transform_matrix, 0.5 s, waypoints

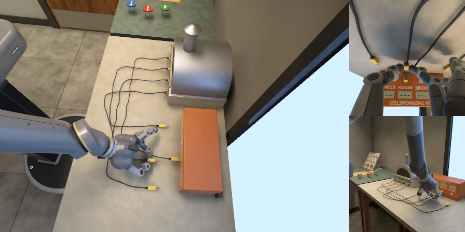R 635 -127 44, 58 10 -81, -16 99 1, 11, tips 0 -19 176, 30 110 168, 0 15 177, -30 110 168. Camera 699 -285 738, 1 46 -89, 99 15 9
matrix: -0.798 -0.158 0.581 0.635 -0.122 0.987 0.102 -0.127 -0.590 0.011 -0.807 0.044; gripper: 0.011; thumb: 0.000 -0.019 0.176; index: 0.030 0.110 0.168; middle: 0.000 0.015 0.177; ring: -0.030 0.110 0.168

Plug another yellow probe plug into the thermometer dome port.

matrix: -0.810 -0.171 0.561 0.657 -0.091 0.982 0.168 -0.222 -0.580 0.085 -0.810 0.051; gripper: 0.000; thumb: 0.000 -0.018 0.175; middle: 0.000 0.012 0.176
